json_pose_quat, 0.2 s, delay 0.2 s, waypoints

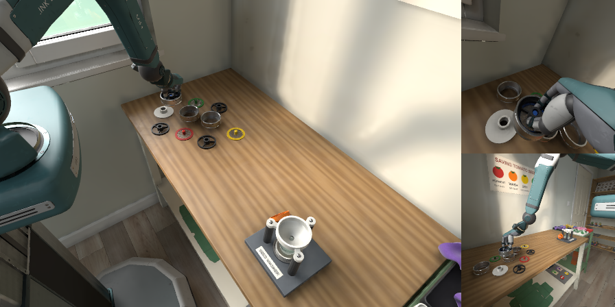R 440 469 109, -13 30 -95, 91 42 0, 8, tips 15 31 124, 15 63 125, 7 45 63. Camera 259 -436 718, 30 62 -72, 90 -43 0
{"arm": {"position": [0.440, 0.469, 0.109], "rotation": [0.137, -0.530, -0.832, -0.090], "gripper": 0.008, "thumb": [0.015, 0.031, 0.124], "index": [0.015, 0.063, 0.125], "middle": [0.007, 0.045, 0.063]}}

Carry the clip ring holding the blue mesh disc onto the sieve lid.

{"arm": {"position": [0.406, 0.514, 0.089], "rotation": [0.139, -0.526, -0.834, -0.091], "gripper": 0.000, "thumb": [0.016, 0.039, 0.122], "index": [0.017, 0.054, 0.123]}}
